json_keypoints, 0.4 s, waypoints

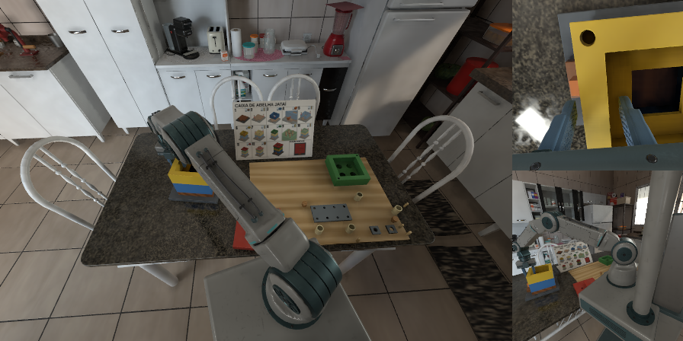R 682 255 149, 0 0 -100, -41 -91 0, 44. Base. Camera -4 125 838, 60 -21 -77, -33 -95 0
{"arm": {"points": [681.5, 255.4, 268.7, 694.6, 284.6, 148.7, 668.5, 226.2, 148.7]}, "base": [0.0, 0.0, 0.000]}

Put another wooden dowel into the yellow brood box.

{"arm": {"points": [681.8, 256.1, 278.1, 694.6, 284.6, 157.9, 668.6, 226.3, 158.2]}}
